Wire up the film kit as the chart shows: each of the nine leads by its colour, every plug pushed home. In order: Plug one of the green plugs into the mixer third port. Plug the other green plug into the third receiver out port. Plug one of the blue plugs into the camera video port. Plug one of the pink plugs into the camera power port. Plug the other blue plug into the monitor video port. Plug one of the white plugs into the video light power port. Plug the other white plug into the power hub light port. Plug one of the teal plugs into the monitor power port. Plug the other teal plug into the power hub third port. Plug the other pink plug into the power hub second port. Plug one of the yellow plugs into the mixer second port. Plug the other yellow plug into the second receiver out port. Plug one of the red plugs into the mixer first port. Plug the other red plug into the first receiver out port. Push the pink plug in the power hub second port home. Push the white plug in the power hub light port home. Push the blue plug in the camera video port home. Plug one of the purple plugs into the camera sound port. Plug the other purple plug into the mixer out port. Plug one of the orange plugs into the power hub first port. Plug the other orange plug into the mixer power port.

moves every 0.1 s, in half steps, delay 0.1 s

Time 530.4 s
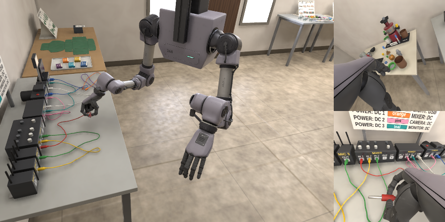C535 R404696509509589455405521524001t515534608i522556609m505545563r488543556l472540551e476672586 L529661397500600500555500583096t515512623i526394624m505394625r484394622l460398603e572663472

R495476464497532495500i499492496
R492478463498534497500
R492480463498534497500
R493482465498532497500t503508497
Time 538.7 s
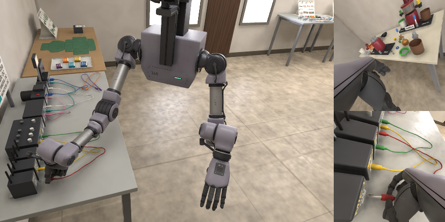C535 R381719416478589460505542591002t516534608i522556610m505545562r488544555l472541550e435664479 L546682382500600500533500594096t515512623i526394624m505394625r484394622l460398603e569685465

hold
hold
hold
hold
R498498497
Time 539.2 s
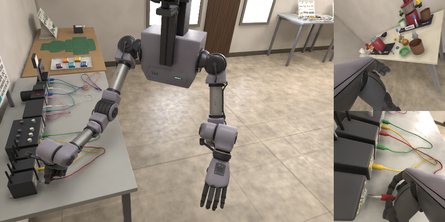C535 R381719416478589460505542591002t516534608i522556610m505545562r488544555l472541550e435664479 L546682382500600500533500594096t515512623i526394624m505394625r484394622l460398603e569685465

hold
R496498498
R496500500
R493500500
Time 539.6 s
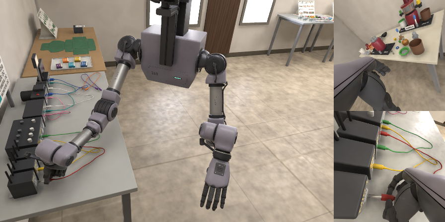C535 R381719416478589460505542591002t516534608i522556610m505545562r488544555l472541550e434663479 L546682382500600500533500594096t515512623i526394624m505394625r484394622l460398603e569685465

R495500499
R495500499
R496500498
R495500499
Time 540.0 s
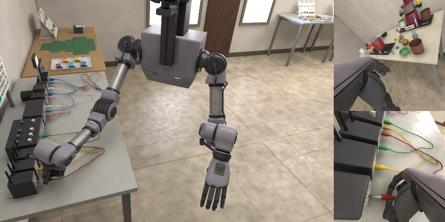C535 R380719415478589460505542591002t516534608i522556610m505545562r488544555l472541550e434662478 L546682382500600500533500594096t515512623i526394624m505394625r484394622l460398603e569685465

R495498499
R495498499
R495500499
R495500499
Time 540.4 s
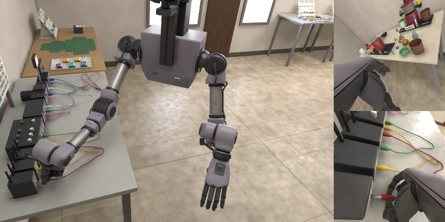C535 R378719415478589460505542591002t516534608i522556610m505545562r488544555l472541550e433661477 L546682382500600500533500594096t515512623i526394624m505394625r484394622l460398603e569685465

R496500498
R496500498
R496500498
R494498497
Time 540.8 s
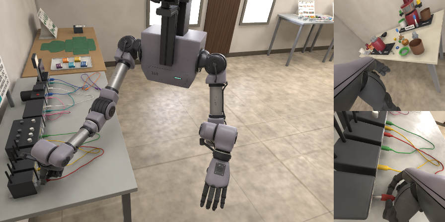C535 R378719415478589460505542591002t516534608i522556610m505545562r488544555l472541550e432660477 L546682382500600500533500594096t515512623i526394624m505394625r484394622l460398603e569685465

R492498498
R492498498i499490494m500500501r500499501
R500498500t503512495i499488492
hold
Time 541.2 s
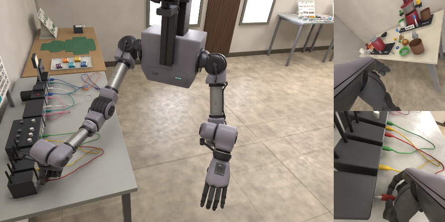C535 R377718414478589460505542591002t516534608i522556610m505545563r488543556l472541550e432659477 L546682382500600500533500594096t515512623i526394624m505394625r484394622l460398603e569685465

hold
hold
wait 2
R499500498t503508497i499492495m500500499
R497500499
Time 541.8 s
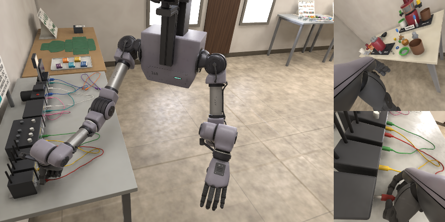C535 R377718414478589460505542591001t516534608i522556609m505545563r488543556l472541550e432660477 L546682382500600500533500594096t515512623i526394624m505394625r484394622l460398603e569685465

R497500499
Rt503509496i499491494
Rt503508497
Rt503510496i499490494
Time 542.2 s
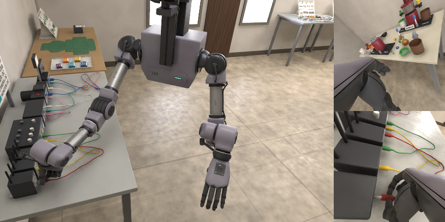C535 R377719414478589460505542591002t516534608i522556609m505545562r488543556l472541550e431659476 L546682382500600500533500594096t515512623i526394624m505394625r484394622l460398603e569685465

Rt503513494i499487492m500500501
R496498498t504515493i499486491
Rt504517492i499484490
R494498497t505518490i499483488
R492496498
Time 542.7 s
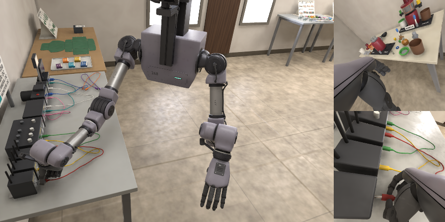C535 R377719414478589460505542591001t515535608i522556609m505545563r488543556l472541550e431658476 L546682382500600500533500594096t515512623i526394624m505394625r484394622l460398603e569685465

hold
Rt505518491
hold
hold
R495498499
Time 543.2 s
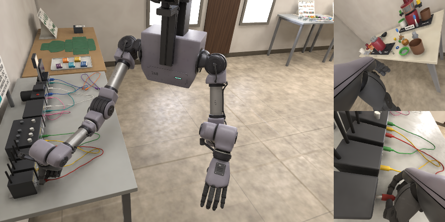C535 R376718414478589460505542591001t515535608i522556609m505545563r488543556l472541550e431658476 L546682382500600500533500594096t515512623i526394624m505394625r484394622l460398603e569685465

R492500498
R491500496
R491498496
hold
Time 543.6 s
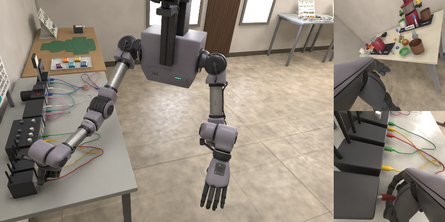C535 R376719414478589460505542591001t515535608i522556609m505545563r488543556l472541550e430657475 L546682382500600500533500594096t515512623i526394624m505394625r484394622l460398603e569685465

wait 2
R494498497
R491498496
R490498494
R490498494
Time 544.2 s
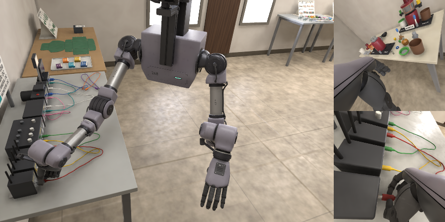C535 R375719414479589460505542591001t515535608i522556609m505545563r488543556l472541550e430656475 L546682383500600500533500594096t515512623i526394624m505394625r484394622l460398603e569685465

hold
hold
R490496494
R487496494
hold
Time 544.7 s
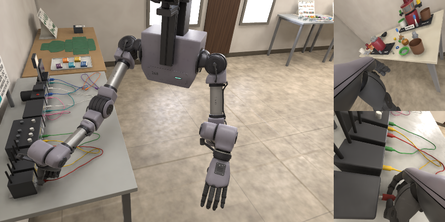C535 R375719414479589460505542591000t515535607i522556609m505545563r488543556l472541550e430656474 L546682383500600500533500594096t515512623i526394624m505394625r484394622l460398603e569685465

R487494494
hold
hold
R487494494
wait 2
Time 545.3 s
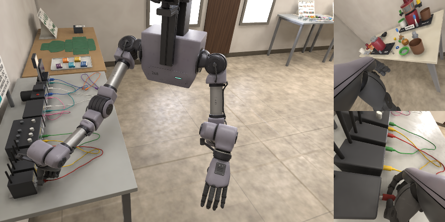C535 R375719414479589460505542591000t514535607i522556609m505545563r488543556l472541550e430655474 L546682383500600500533500594096t515512623i526394624m505394625r484394622l460398603e569685465

hold
R485494495
R483494494
hold
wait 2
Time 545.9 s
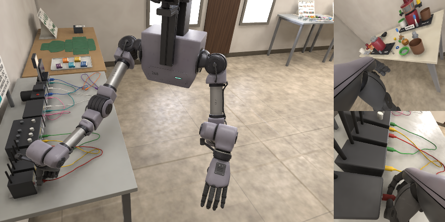C535 R374719413478589460505542591000t514535608i522556609m505545563r488543556l472541550e429654474 L546682383500600500533500594096t515512623i526394624m505394625r484394622l460398603e569685465

hold
R490496494
R487496494
R486496492
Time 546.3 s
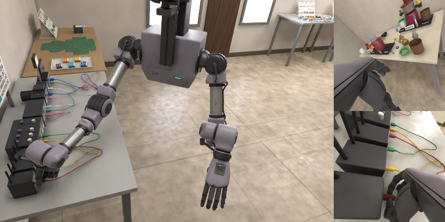C535 R374719413479589460505542591000t514535608i522556609m505545563r488543556l472541550e429653473 L546682383500600500533500594096t515512623i526394624m505394625r484394622l460398603e569685465

R486494492
hold
hold
hold
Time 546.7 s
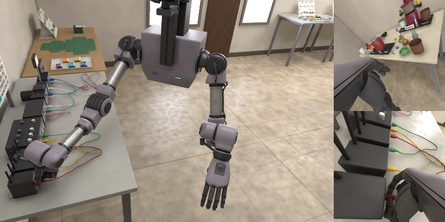C535 R373719413479589460505542591000t515536608i522556609m505545563r488543556l472541550e428652473 L546682383500600500533500594096t515512623i526394624m505394625r484394622l460398603e569685465

Rt507517491
hold
R490494494
hold
R487492494
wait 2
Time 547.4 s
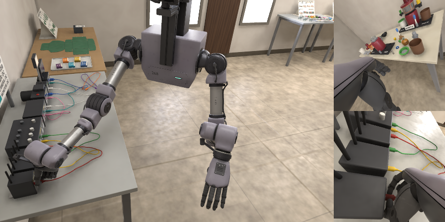C535 R373719413479589460505542591000t515536608i522556609m505545563r488543556l472541550e428651472 L546682383500600500533500594096t515512623i526394624m505394625r484394622l460398603e569685465

hold
R490494494
R494496497
R496498498
R497498499
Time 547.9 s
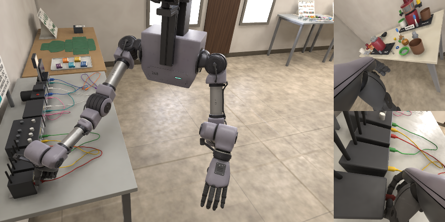C535 R373719413478589460505542591001t515535608i522556609m505545563r488543556l472541550e428653473 L546682383500600500533500594096t515512623i526394624m505394625r484394622l460398603e569685465

R500500500
R501500502
hold
Rt506516491i499484490
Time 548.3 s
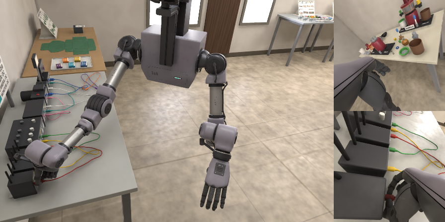C535 R373719413478589460505542591001t516535608i522556609m505545563r488543556l472541550e429654474 L546682382500600500533500594096t515512623i526394624m505394625r484394622l460398603e569685465

Rt506518490i499482489
hold
hold
R501502502
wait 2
R504502502
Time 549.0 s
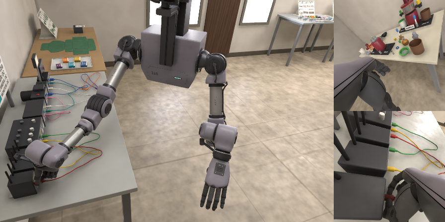C535 R373719413478589460505542591001t516535608i522556609m505545563r488543556l472541550e429654474 L546682382500600500533500594096t515512623i526394624m505394625r484394622l460398603e569685465

hold
hold
R502502503
hold
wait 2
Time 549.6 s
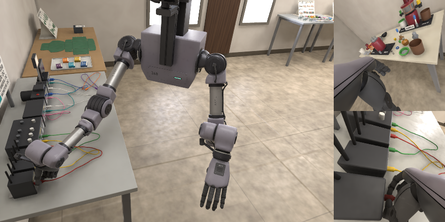C535 R373719413478589460505542591001t516534609i522555609m505545563r488543556l472541550e429655474 L546682382500600500533500594096t515512623i526394624m505394625r484394622l460398603e569685465

R504502502
hold
hold
R501500502
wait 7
Rt504513493i499488492
Rt501504498i499496498
Rt500499500i500500501
Ri500501500
hold
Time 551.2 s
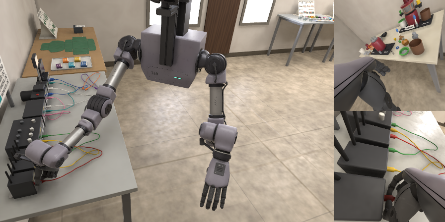C535 R373719413478589460505542591004t515532609i522557610m505545563r488543556l472541550e429655474 L546682382500600500533500594096t515512623i526394624m505394625r484394622l460398603e569685465

Rt501500500i500501499
Rt500498499i500503499
Rt500497499
hold
R499500498t500499500i500501500m500499502r500499502l500499501
Rt500501501m500499505r500499505l501498505
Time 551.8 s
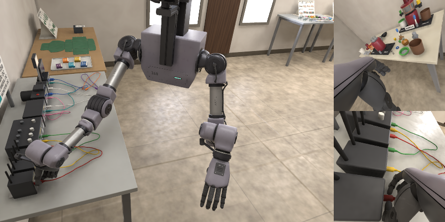C535 R373719413478589460505542591008t516529608i522560609m505545563r488543556l472541550e429655474 L546682382500600500533500594096t515512623i526394624m505394625r484394622l460398603e569685465

Rt500502500i500501500m500500506r500499505l501497505
Rt500502500m500500506r500499506l501498506
Rm500500505r500499505l500499504
Rm500499504r500499504l500500503
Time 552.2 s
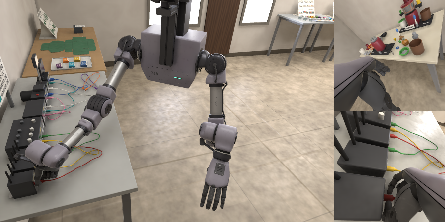C535 R373719413478589460505542591007t516531608i522561609m505545569r489541562l473538556e429655474 L546682382500600500533500594096t515512623i526394624m505394625r484394622l460398603e569685465

Rm500499503l500500502
hold
R500498500 L500498500
R500490500e501492502 L500490500e500490500
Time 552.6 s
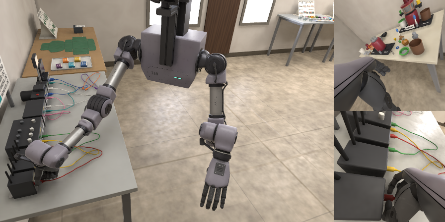C535 R373718413478589460505542591006t516531608i522561609m505543574r489540565l473538559e429655474 L546682382500600500533500594096t515512623i526394624m505394625r484394622l460398603e569685465

R500476500e501476502 L500474500e500474500
R500460500e501464502 L500460500e499462498
R500448500e501462502 L500450500e499456494
R500452500r500500501e501462502 L500452500e500456496
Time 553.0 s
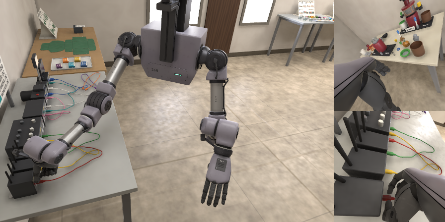C535 R373710413478589460505542591006t516531608i522561609m505543574r489540565l473538559e429648474 L546674382500600500533500594096t515512623i526394624m505394625r484394622l460398603e569678465

R500456500e500460500 L500456500e499458498
R500460500e500458500 L500460500e500458500
R500462500e500460500 L500462500e500460500
R500462500e500460500 L500462500e501460502
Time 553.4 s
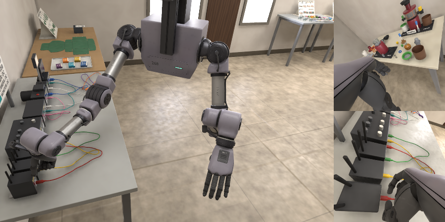C535 R373701413478589460505542591006t516531608i522561609m505543574r489540566l473538559e429639474 L546665382500600500533500594096t515512623i526394624m505394625r484394622l460398603e569669464

R500470500e499456498 L500470500e501462506
R500486500 L500486500
R500496500
hold
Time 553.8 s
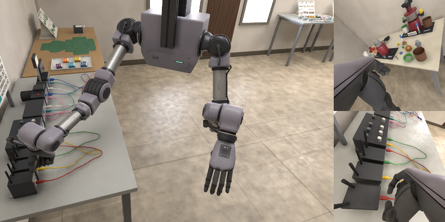C535 R373697413478589460505542591006t516531608i522561609m505543574r489540566l473538559e429634474 L546661382500600500533500594096t515512623i526394624m505394625r484394622l460398603e569664465

hold
hold
R496500509501496502500
R493500523505494504500
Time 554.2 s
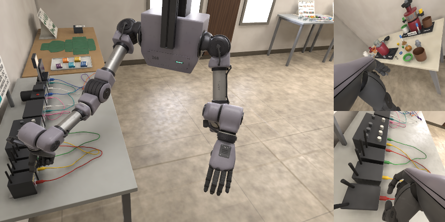C535 R373697414478589460504542591006t516531608i522561609m505543574r489540566l473538559e429635475 L546661382500600500533500594096t515512623i526394624m505394625r484394622l460398603e569664465

R487502540507490508500
R483504554511486510500
R479506563513484511500
R476506570514482512500
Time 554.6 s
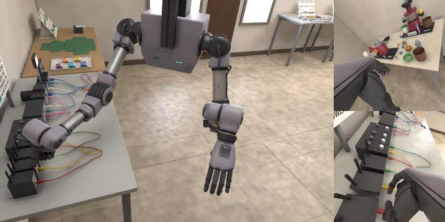C535 R369698425476590464492535593006t516531608i522561609m505543574r489540566l473538559e430646484 L546661382500600500533500594096t515512623i526394624m505394625r484394622l460398603e569664465

R474506571517482513500
R476506570517482513500
R475504568517482513500
R474504566519482512500
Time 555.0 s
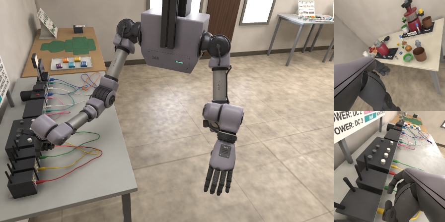C535 R364699440472592472476522595006t516531608i522561609m505543574r489540566l473538559e430655496 L546661382500600500533500594096t515512623i526394624m505394625r484394622l460398603e569664465

R476504565520484511500
R480504565519484512500
R482504568519484512500
R483504573520484511500
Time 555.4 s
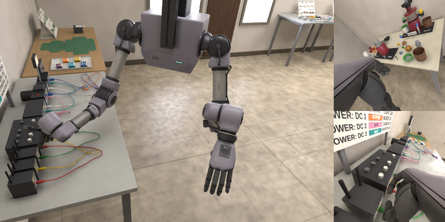C535 R359700455467592481463506593006t516531608i522561609m505543574r489540566l473538559e430662507 L546661382500600500533500594096t515512623i526394624m505394625r484394622l460398603e569664465

R482504564519486509500
R481504551517488509500
R485502534513492506500
R489502525510494506500
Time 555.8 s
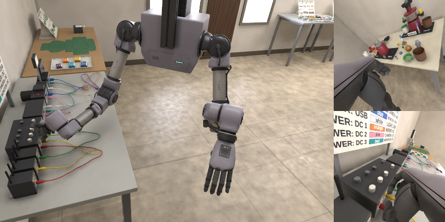C535 R355700467463592490455492589006t516531608i522561609m505543574r489540566l473538559e429665517 L546661382500600500533500594096t515512623i526394624m505394625r484394622l460398603e569664465

R494502513
R499502505
hold
hold
B500500496
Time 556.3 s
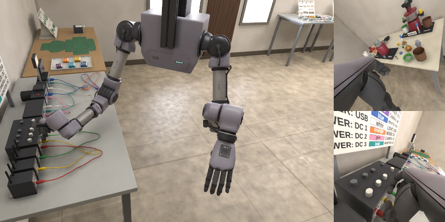C535 R354701469462592491454489588006t516531608i522561609m505543574r489540566l473538559e429666519 L546661382500600500533500594096t515512623i526394624m505394625r484394622l460398603e569664465

B500500485
B500500469
B500500455
B500501442
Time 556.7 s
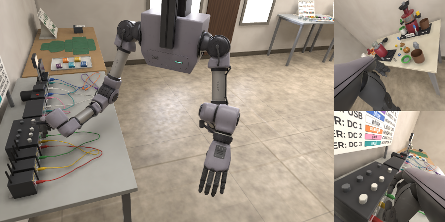C535 R351701479461592493459489591006t516531608i522561609m505543574r489540566l473538559e428666526 L536661381500600500539500592096t515512623i526394624m505394625r484394622l460398603e563664461

B500501435
B500501430
B500500430
B500500436
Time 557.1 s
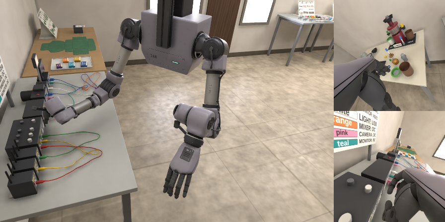C535 R343701512461592501478490597006t516531608i522561609m505543574r489540566l473538559e429666543 L506661379500600500556500583096t515512623i526394624m505394625r484394622l460398603e548664452

B500500445
B500501457
B500501471
B500500487
